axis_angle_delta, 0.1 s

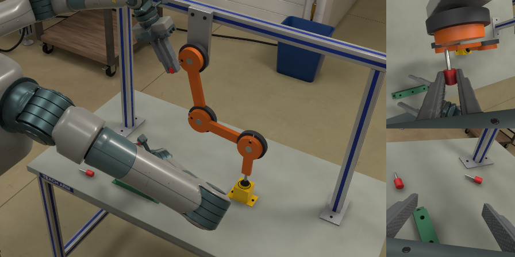R 500 -181 108, 45 67 -59, 86 -51 7, 118. L 600 -260 457, 13 -41 -90, -1 -91 42, 21. Camera -594 -971 1299, 70 37 -61, 49 -87 4

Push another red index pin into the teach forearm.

right position: -1.3 3.9 -1.5; rotation: -0.67 0.23 0.70 12.1
left position: 0.3 0.0 0.1; rotation: -0.43 -0.79 0.43 0.3; gripper: 0.0
